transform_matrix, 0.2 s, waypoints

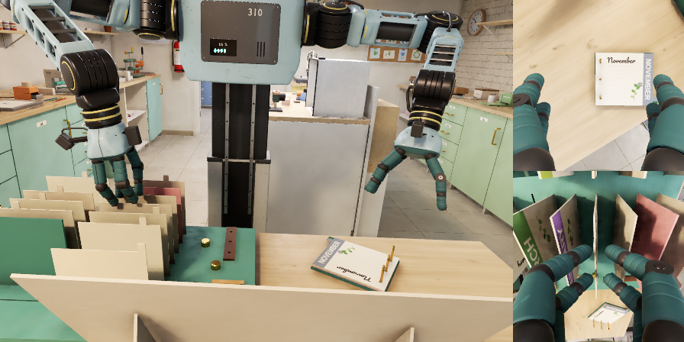R 461 -190 174, -5 17 -98, -100 0 5, 13, tips 19 -15 131, 19 15 131, -19 14 131, -19 -14 131. L 426 347 180, 36 -23 -91, -54 -84 0, 112, tips 18 66 131, 19 -66 131, -19 -66 131, -19 66 131. Base. Camera 1062 40 441, -94 2 -33, 0 100 4
right matrix: -0.006 -0.999 -0.046 0.461 -0.985 -0.002 0.170 -0.190 -0.170 0.046 -0.984 0.174; gripper: 0.013; thumb: 0.019 -0.015 0.131; index: 0.019 0.015 0.131; middle: -0.019 0.014 0.131; ring: -0.019 -0.014 0.131
left matrix: 0.761 -0.543 0.356 0.426 -0.492 -0.840 -0.230 0.347 0.423 0.000 -0.906 0.180; gripper: 0.112; thumb: 0.018 0.066 0.131; index: 0.019 -0.066 0.131; middle: -0.019 -0.066 0.131; ring: -0.019 0.066 0.131
base: 0.000 0.000 0.000

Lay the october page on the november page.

right matrix: -0.012 -0.999 -0.043 0.460 -0.985 0.004 0.174 -0.189 -0.174 0.044 -0.984 0.156; thumb: 0.019 -0.014 0.131; index: 0.019 0.015 0.130; middle: -0.019 0.015 0.130
left matrix: 0.761 -0.543 0.354 0.426 -0.493 -0.840 -0.228 0.348 0.421 -0.001 -0.907 0.180; thumb: 0.018 0.066 0.132
base: 0.000 0.001 0.000
